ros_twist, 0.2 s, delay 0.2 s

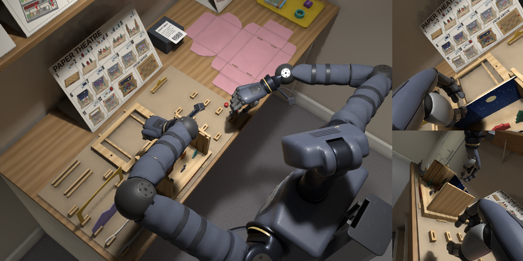R 400 -262 946, 20 37 -91, 44 79 42, 17, tips 14 24 124, 15 69 126, 6 43 74, -10 40 66, -21 39 60. L 541 14 999, 8 -1 -100, -100 -3 -8, 12, tips 15 -33 124, 24 -61 126, 6 -60 125, -10 -41 64, -22 -39 59. Base. Camera 83 539 2194, 27 -45 -85, -80 -60 7

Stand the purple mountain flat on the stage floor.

right_twist: {linear: {x: 0.000, y: 0.000, z: 0.000}, angular: {x: 0.00, y: 0.00, z: 0.00}}
right_gripper: {position: 0.017}
right_thumb: {thumb_x: 0.000, thumb_y: 0.000, thumb_z: 0.000}
right_index: {index_x: 0.000, index_y: 0.000, index_z: 0.000}
right_middle: {middle_x: 0.000, middle_y: 0.000, middle_z: 0.000}
right_ring: {ring_x: 0.000, ring_y: 0.000, ring_z: 0.000}
right_little: {little_x: 0.000, little_y: 0.000, little_z: 0.000}
left_twist: {linear: {x: -0.017, y: 0.231, z: 0.010}, angular: {x: -0.01, y: 0.06, z: 0.00}}
left_gripper: {position: 0.014}
left_thumb: {thumb_x: 0.000, thumb_y: 0.000, thumb_z: 0.000}
left_index: {index_x: 0.000, index_y: 0.000, index_z: 0.000}
left_middle: {middle_x: 0.000, middle_y: 0.000, middle_z: 0.000}
left_ring: {ring_x: 0.000, ring_y: 0.005, ring_z: 0.004}
left_little: {little_x: 0.000, little_y: 0.000, little_z: 0.000}
cmd_vel: {linear: {x: 0.000, y: 0.000}, angular: {z: 0.00}}
